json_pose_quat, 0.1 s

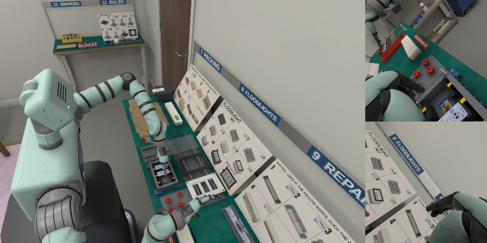R 506 -294 172, 77 0 -64, 63 17 75, 81, tips 13 -10 103, 18 89 104, 3 90 105. L 428 1 77, 0 2 -100, -2 100 2, 59, tips 12 10 103, 13 -87 105, 5 -36 63. Base. Camera 268 -573 920, 30 68 -67, 93 -38 4
{"right": {"position": [0.506, -0.294, 0.172], "rotation": [0.323, 0.583, 0.694, 0.272], "gripper": 0.081, "thumb": [0.013, -0.010, 0.103], "index": [0.018, 0.089, 0.104], "middle": [0.003, 0.090, 0.105]}, "left": {"position": [0.428, 0.001, 0.077], "rotation": [0.001, 0.011, -1.000, -0.009], "gripper": 0.059, "thumb": [0.012, 0.010, 0.103], "index": [0.013, -0.087, 0.105], "middle": [0.005, -0.036, 0.063]}, "base": [0.000, 0.000, 0.000]}

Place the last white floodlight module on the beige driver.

{"right": {"middle": [0.003, 0.089, 0.105]}, "left": {"position": [0.430, 0.009, 0.082], "rotation": [0.002, -0.027, -1.000, -0.010], "gripper": 0.058, "thumb": [0.012, 0.008, 0.104]}}
